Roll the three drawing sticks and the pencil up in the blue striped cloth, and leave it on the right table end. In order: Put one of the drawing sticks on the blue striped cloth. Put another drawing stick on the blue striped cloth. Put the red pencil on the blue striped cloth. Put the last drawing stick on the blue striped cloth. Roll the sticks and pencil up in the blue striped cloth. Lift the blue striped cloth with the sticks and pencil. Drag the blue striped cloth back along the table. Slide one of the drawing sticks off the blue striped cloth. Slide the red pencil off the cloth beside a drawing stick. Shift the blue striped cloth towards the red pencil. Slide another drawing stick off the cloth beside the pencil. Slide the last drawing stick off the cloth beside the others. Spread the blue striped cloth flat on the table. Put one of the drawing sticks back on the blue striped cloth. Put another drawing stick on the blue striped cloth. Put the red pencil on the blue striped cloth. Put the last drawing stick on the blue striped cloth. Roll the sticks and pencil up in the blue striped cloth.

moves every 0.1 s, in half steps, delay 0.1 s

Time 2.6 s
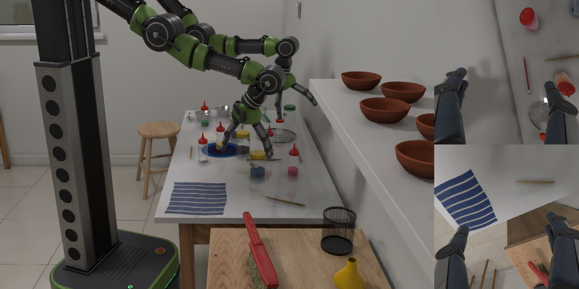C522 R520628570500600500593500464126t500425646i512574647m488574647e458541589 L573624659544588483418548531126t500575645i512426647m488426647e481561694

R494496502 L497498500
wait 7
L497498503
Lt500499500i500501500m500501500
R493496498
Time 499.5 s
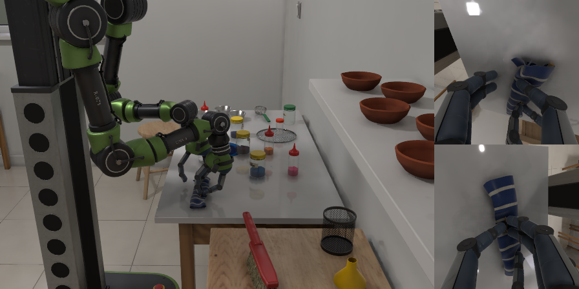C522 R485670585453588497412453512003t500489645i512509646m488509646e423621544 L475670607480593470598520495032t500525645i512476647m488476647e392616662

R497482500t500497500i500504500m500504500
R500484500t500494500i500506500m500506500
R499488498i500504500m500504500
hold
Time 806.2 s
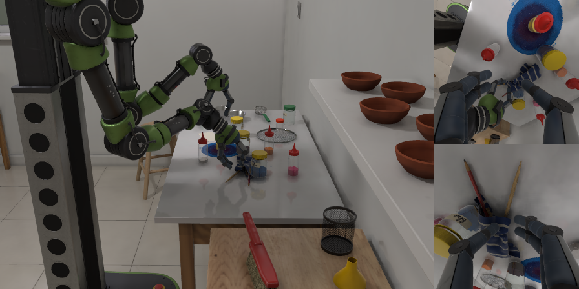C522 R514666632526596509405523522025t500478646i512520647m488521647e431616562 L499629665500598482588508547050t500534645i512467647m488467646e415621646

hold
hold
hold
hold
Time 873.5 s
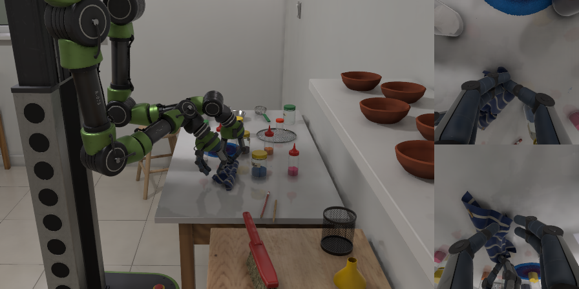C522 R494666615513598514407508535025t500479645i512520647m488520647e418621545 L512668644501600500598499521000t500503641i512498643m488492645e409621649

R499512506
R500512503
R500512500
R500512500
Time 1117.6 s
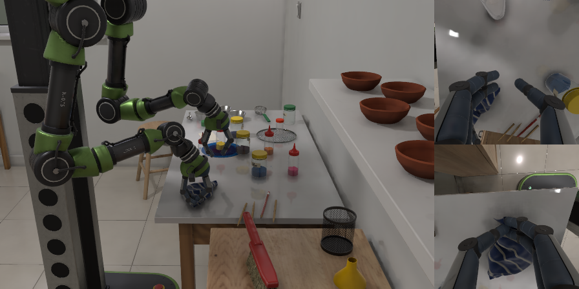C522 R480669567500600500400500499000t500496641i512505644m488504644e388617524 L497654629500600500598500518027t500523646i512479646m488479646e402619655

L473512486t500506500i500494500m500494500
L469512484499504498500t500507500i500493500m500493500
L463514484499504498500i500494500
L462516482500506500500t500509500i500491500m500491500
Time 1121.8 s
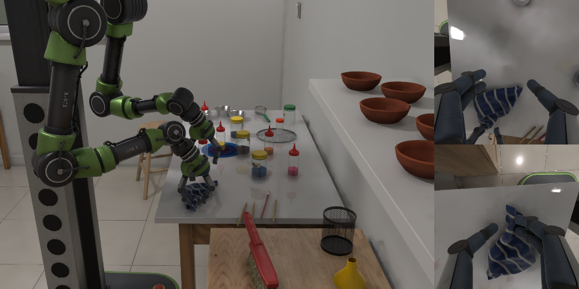C522 R480669569500600499400500499029t500477646i512522646m488522647e390618524 L484660622500600500599500511069t500544646i512457647m488457647e394616664

R501480486m500503500
R503484482t500496500i500504500m500503500
R505488481t500496500i500504500m500504500
R505490481i500504500m500504500
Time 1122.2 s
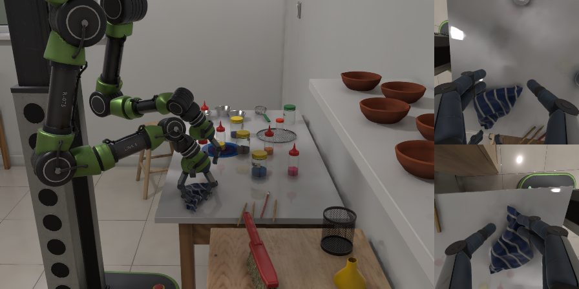C522 R481665567500600500400500499036t500473646i512526646m488526647e389617525 L484660622500600500599500511069t500544646i512457647m488457647e394616664

R505492483t500498500
R501494489
hold
hold
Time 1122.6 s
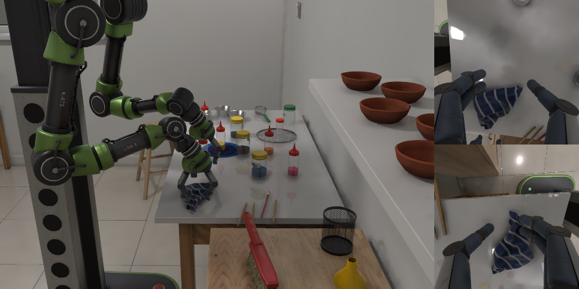C522 R482664564500600501400500499043t500470646i512530646m488530647e388617526 L484660622500600500599500511069t500544646i512457647m488457647e394616664

hold
L500500500500498500500
Lt500499500i500501500m500501500
L500502497500496500500t500496500i500503500m500503500
L501502494500494500500t500497500i500502500
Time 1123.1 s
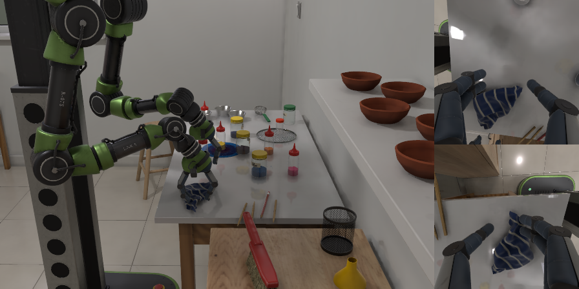C522 R482664564500600500400500499043t500470646i512530646m488530647e387617526 L485660622500600500599500511069t500544646i512458647m488457647e394616664

L502502490500492500500t500496500i500503500m500503500
L504502489500490500500i500503500m500503500
L505504488500490500500t500496500i500503500m500503500
L507504486499488498500i500503500m500503500
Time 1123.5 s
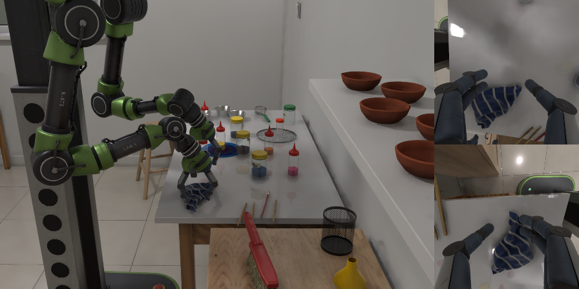C522 R482664564500600500400500499043t500470646i512530646m488530647e387617526 L485660621500600500599500516062t500540646i512460647m488460647e396617664

L506506485500486500500t500496500i500503500m500503500
L506508485500484500500t500491498i500507499m500507499
L506508482500484500500t500498500i500501500m500501500
L509508482500484500500t500493499i500506500m500505500
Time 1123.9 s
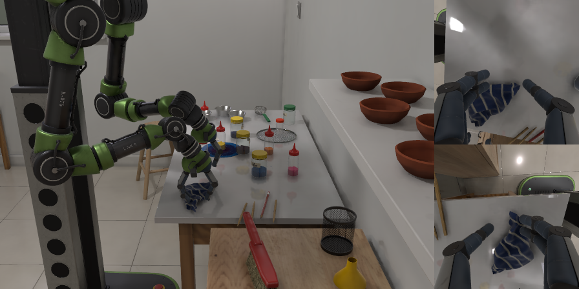C522 R482664564500600500400500499043t500470646i512530646m488530647e387617526 L486662618500600500597500524053t500535645i512464646m488464646e399618663

L509508482500484500500t500500501i500503501
L507508484500484500500t500496500i500504500
L506508482500484500500t500499500i500503500m500503500
L506508482500484500500t500495499i500504499m500503499
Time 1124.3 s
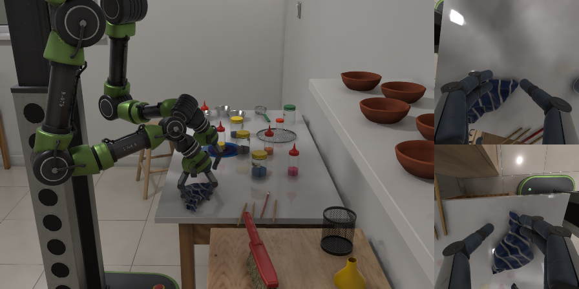C522 R482664564500600500400500499043t500470646i512530646m488530647e387617526 L488663615500600500594500533045t500531645i512469647m488469646e403619661

L509506482500484500500t500489497i500509498m500508498
L507508484500484500500t500496500i500505500m500504500
L507506484500484500500t500499501m500503501
L507508484500486500500t500500502i500503501m500503501
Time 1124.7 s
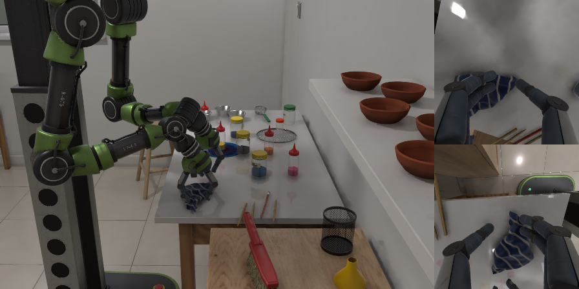C522 R482664564500600500400500499043t500470646i512530646m488530647e387617526 L489664612500600500591500542030t500523644i512476645m488474645e407620659

L507508484500486500500
L509510482500486500500t500497499
L507512484500486500500t500490497i500508498m500508498
L506514485500486500500t500499500i500501500m500500501
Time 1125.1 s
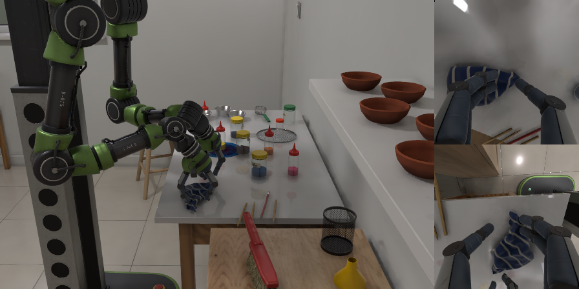C522 R482664564500600500400500499043t500470646i512530646m488530647e387617526 L491666609500600500587500550028t500523645i512478646m488477646e411620656

L503516487500490500500t500497499i500503499m500503499
L502518490500492500500t500503502i500499501m500500501
L502516493500494500500t500498500i500502500m500502500
L503514495t500501501i500500501m500501501
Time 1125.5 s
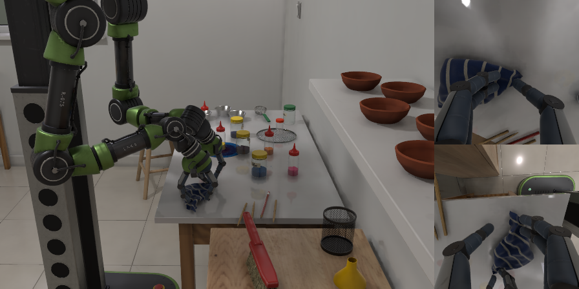C522 R482664564500600500400500499043t500470646i512530646m488530647e387617526 L492669607500600500583500556021t500519644i512481646m488480646e413621654

L502510496t500499500i500501500m500501500
L500508497499498498500t500501501i500499501
Li500499500
hold
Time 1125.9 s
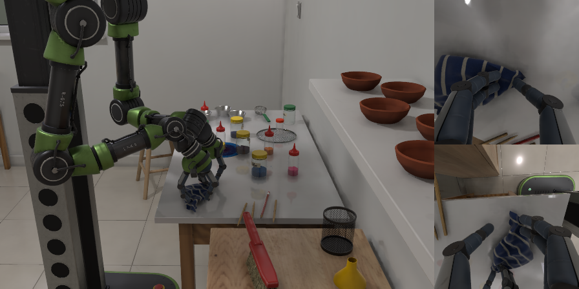C522 R482664564500600500400500499043t500470646i512530646m488530647e387617526 L492671606500600500582500558020t500519645i512482646m488481646e414621653

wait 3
L498500501
L498502501
L498504501
L498506501
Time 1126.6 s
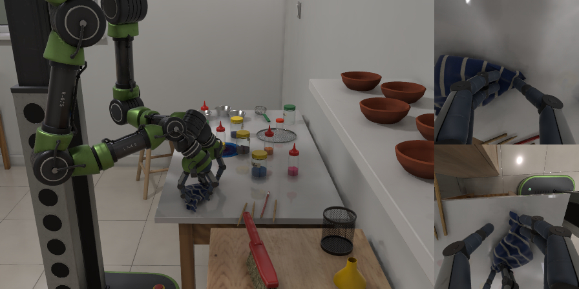C522 R482664564500600500400500499043t500470646i512530646m488530647e387617526 L492672606501600499582500558022t500520646i512481646m488481646e414621654

L499506498
L499506498
L499506498
L498508501t500501500
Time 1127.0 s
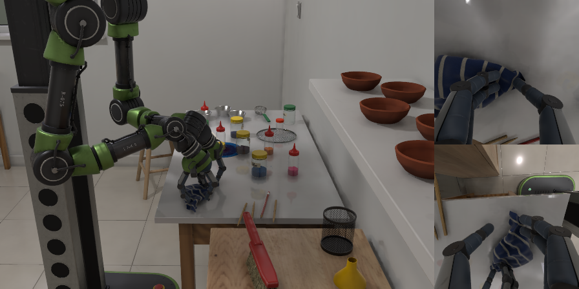C522 R482664564500600500400500499043t500470646i512530646m488530647e387617526 L492673606501600499581500558021t500519645i512481646m488481646e414621654

hold
L498506501501500502500
Lm500499501
hold
hold
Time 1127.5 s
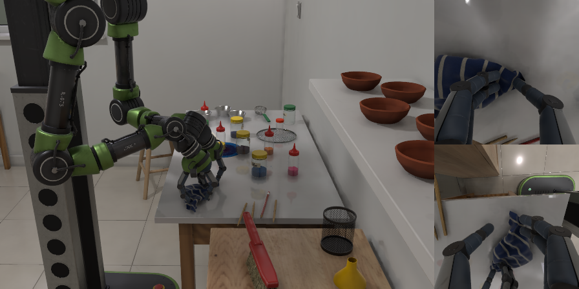C522 R482664564500600500400500499043t500470646i512530646m488530647e387617526 L492673606501600500581500558021t500519645i512481646m488481646e414621654

Li500500501
Lt500499500i500501500m500501500
Lt500494498i500504499m500504499
Lt500490497i500508498m500507498
Lt500490497i500507498m500507498
Lt500490496i500509497m500509497
Li500506498m500506498
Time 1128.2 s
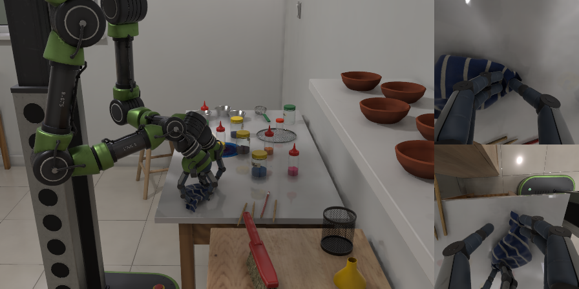C522 R482664564500600500400500499043t500470646i512530646m488530647e387617526 L492673606500600500581500558007t500511643i512487645m488487644e414621653

L498502501t500497500i500503500m500503500
L498502501t500502502i500499501m500499502
L498504501t500504503i500498502m500498502
L498506501
R500500500 Lt500504502i500497502m500497502
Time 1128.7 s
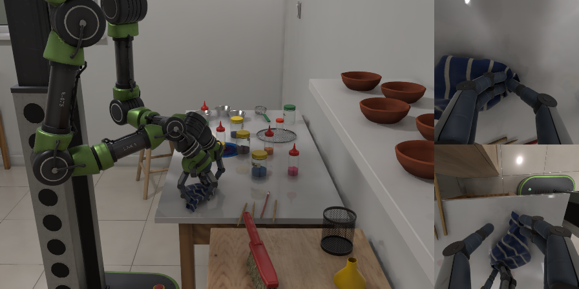C522 R482664564500600500400500499043t500470646i512530646m488530647e388617526 L492674606500600500581500558000t500508643i512491644m488492644e414621653

hold
L498504501t500504502
Lt500505502i500496502m500496502
Lt500503502i500497502
L497506500t500500501i500500501m500499501
Lt500496499i500502500m500502500
L497506500
Lt500493497i500505498m500505499
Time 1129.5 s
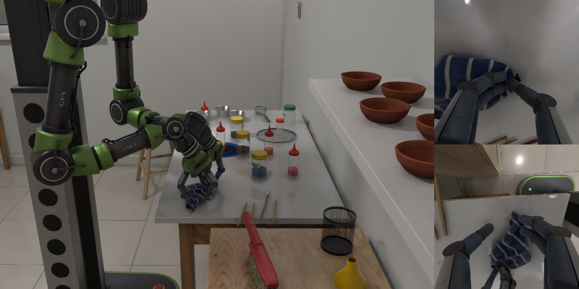C522 R482664564500600500400500499043t500470646i512530646m488530647e388617526 L492673606501600500581500558000t500508643i512492645m488492644e414621653

L498504501
Lt500489495i500509497m500508497
Lt500485492i500512495m500511495
Lt500484492i500513495m500512495
L498504501t500484491
L498506501
Li500513494
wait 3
R500498500 L498500501
R500496500 L498496501
R500494500 L498488501500502500500
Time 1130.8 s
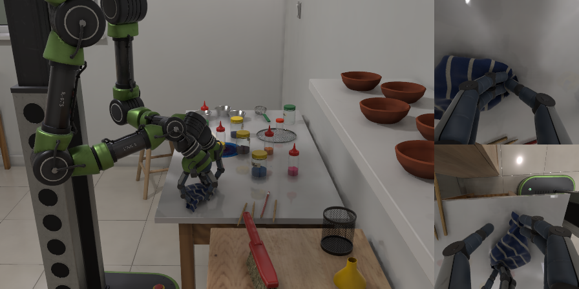C522 R482664564500600500400500499043t500470646i512530646m488530647e388617526 L492673606500600500581500558000t500506643i512493644m488494644e414621653

R502492499 L500480500
R502492499 L499470498499504498500
R503490497 L499464498
R503490497 L497458497500506497500
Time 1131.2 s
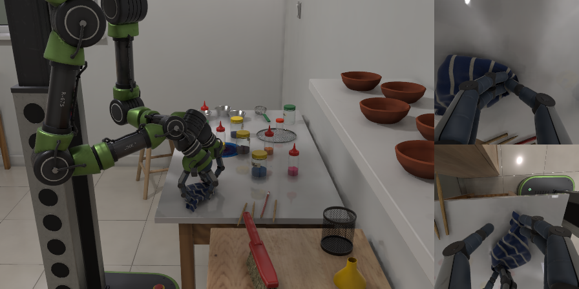C522 R482663563500600500400500499043t500470646i512530646m488530647e388617526 L492671606500600500582500557000t500506642i512493644m488494644e414621654

R503488497i500499500m500499500 L499452496502506499500
R503486497 L499444496500508497500
R505482496t500501500 L501440494500508497500
R505482496 L499436496501508494500
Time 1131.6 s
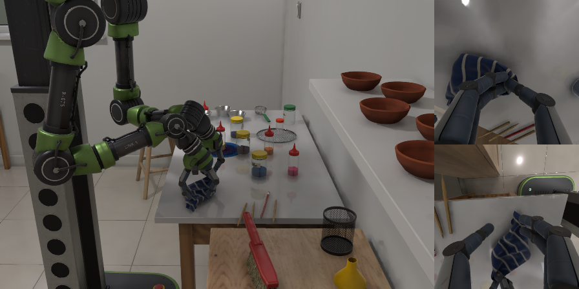C522 R483661563500600500400500499043t500470646i512529646m488529647e388618527 L492663605502600500584499554000t500506642i512493644m488494644e414621653

R505482496t500502500m500499500 L497434497501508494500
R502482496t500501500 L495434497501508494500
R503480495i500499500 L497434497501508494500
R503482495497500500500 L497436497501508494500
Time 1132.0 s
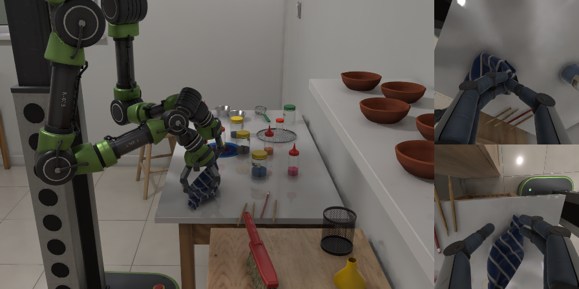C522 R484658562500600501400500499041t500471646i512529646m488529647e389618528 L492651604505600500587496550000t500506642i512493644m488494644e415621653

R505482496m500499500 L499436498502508493500
R505484496 L497436500502510493500
R505482496i500499500 L497434500502510493500
R505482496 L499434498501508494500
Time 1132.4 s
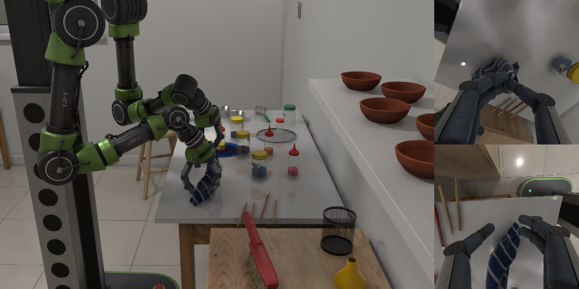C522 R485655561500600499400500499040t500471646i512528646m488528647e390618528 L492640604509600500589492545000t500506642i512493644m488494644e417621652

R505482496t500501500 L497434497501508494500
R505484496 L500434497499508493500
R505484496 L499434498501508492500
R503484495i500499500m500499500 L502434499502508493500
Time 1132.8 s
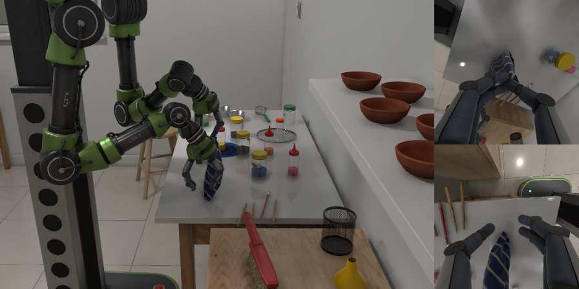C522 R486652560500600499400500499039t500472646i512527646m488528647e392619529 L492628603513599500591488540000t500506642i512493644m488494644e419621649

R503482495 L502434499502508493500
R503484495 L502440499501506494500
R505484496t500501500 L502444499501506494500
R503486497 L500452500501506494500
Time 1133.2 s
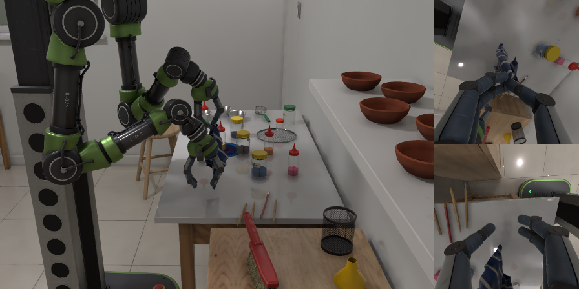C522 R487649559500600499400500499038t500472646i512527646m488527647e393619530 L493617603517599500592484536000t500506642i512493644m488494644e423621645

R503488497 L500456500501506494500
R500490497 L499464498502504496500
R500492497 L499470498
L499478498500502497500
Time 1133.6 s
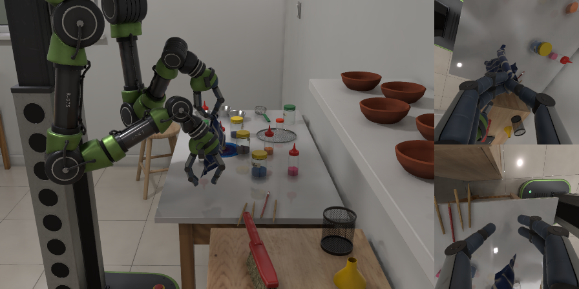C522 R488647559500600499400500499037t500473646i512527646m488527647e394619531 L493609603520598500593481533000t500506642i512493644m488494644e427621641

R500496500 L500486500
L498492501
L498496501
R497498500
